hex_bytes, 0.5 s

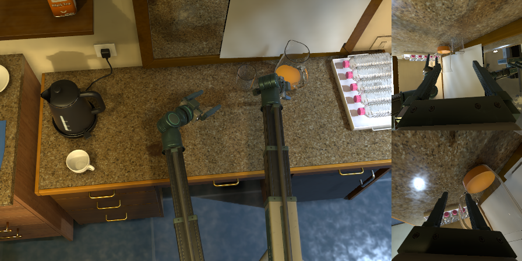R 410 1488 873, 48 81 33, -11 -33 94, 44. L 86 1405 783, 61 47 64, -73 0 69, 80. Camera 1586, 2 91 42, 100 -3 0

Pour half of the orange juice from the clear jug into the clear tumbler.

5AE8CA9A47FC7D57E8733800800800800800800000
